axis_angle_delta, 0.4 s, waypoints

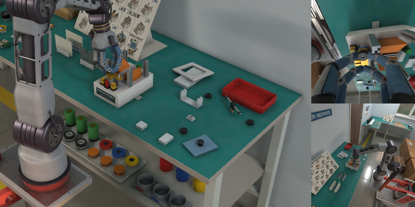R 693 45 119, -2 -26 -97, 99 -11 0, 18, tips 18 -17 146, 18 17 146, -18 5 142, -18 -5 142. Base. Camera -389 -1053 1100, 62 51 -59, 64 -76 2

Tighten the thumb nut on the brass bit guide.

position: -0.5 0.1 -0.1; rotation: 0.00 0.00 -1.00 18.3; gripper: 0.3; thumb: 0.0 2.2 -1.0; index: 0.0 -3.3 -1.7; middle: 0.0 -2.0 -1.1; ring: 0.0 2.0 -1.1
base: 0.0 0.0 0.0
